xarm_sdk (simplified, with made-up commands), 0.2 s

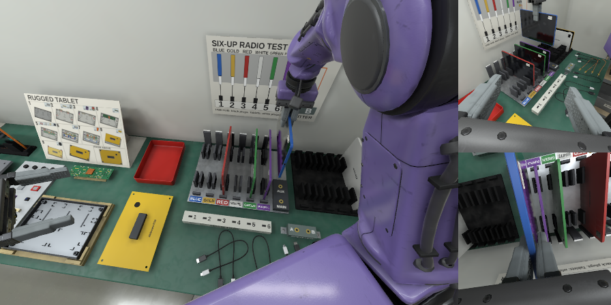R 448 -342 1136, -1 -1 -100, 48 87 -1, 12. L 384 221 1185, 13 -93 -33, -98 -7 -17, 94. Base. Head -21 52. Camera 121 -27 1526, 57 -22 -79, -36 -93 0
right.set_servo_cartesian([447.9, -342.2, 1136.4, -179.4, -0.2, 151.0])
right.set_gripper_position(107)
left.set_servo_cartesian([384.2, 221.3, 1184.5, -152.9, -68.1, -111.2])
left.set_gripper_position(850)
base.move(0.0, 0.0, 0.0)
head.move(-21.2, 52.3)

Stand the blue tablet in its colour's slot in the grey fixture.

right.set_servo_cartesian([485.7, -266.7, 1146.3, -179.8, 0.0, 151.2])
right.set_gripper_position(0)
left.set_servo_cartesian([383.6, 221.3, 1184.8, -152.7, -68.1, -111.3])
